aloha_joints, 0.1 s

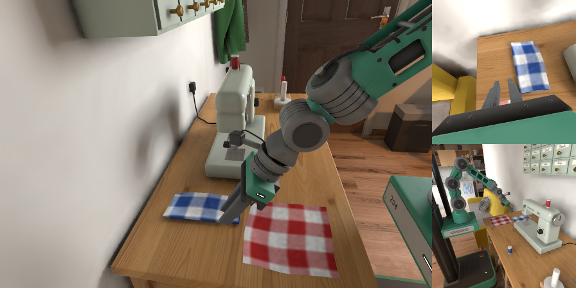R joints -7 -2 26 114 1 11 1, 563 57 85, 53 5 -85, 9 -100 0, 22. Torso joints 431. Camera 487 441 511, 19 -83 -52, -98 -19 -6
[-0.124, -0.037, 0.445, 1.990, 0.019, 0.187, 0.023, 0.20, 0.431]

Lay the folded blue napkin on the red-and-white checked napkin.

[-0.066, 0.015, 0.458, 1.963, -0.005, 0.211, -0.006, 0.25, 0.431]
